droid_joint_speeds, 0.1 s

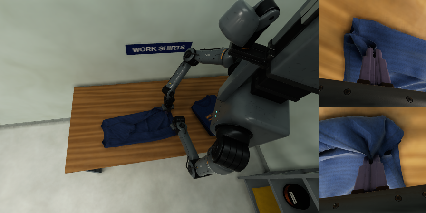R joints 54 24 -116 78 -42 -21 14, 336 -134 52, -3 6 -100, -79 -62 -1, 4. L joints -2 9 -58 83 -9 -72 25, 220 -17 52, 2 -2 -100, 66 75 0, 2. Torso joints 689. Base. Camera 283 435 1271, 9 -44 -89, -93 -36 8

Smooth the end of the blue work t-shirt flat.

[0.08, 0.17, 0.00, 0.19, 0.00, 0.11, -0.13, 1.00, -0.09, -0.07, 0.05, 0.06, 0.23, -0.02, 0.23, 1.00, 0.000, 0.000, 0.000, 0.00]
